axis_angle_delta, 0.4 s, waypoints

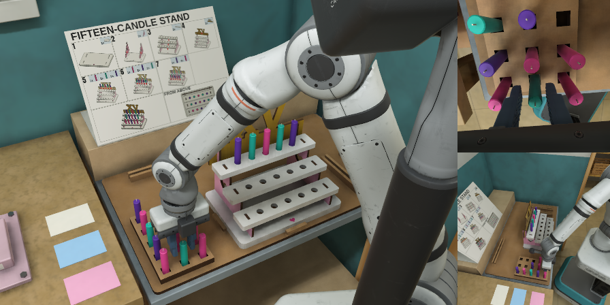R 290 378 877, 1 0 -100, 40 -91 0, 29. Base. Camera -337 339 1609, 79 -7 -61, -8 -100 1

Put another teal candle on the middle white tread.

position: 0.0 0.0 0.1; rotation: 0.94 -0.31 -0.14 0.1; gripper: 0.2
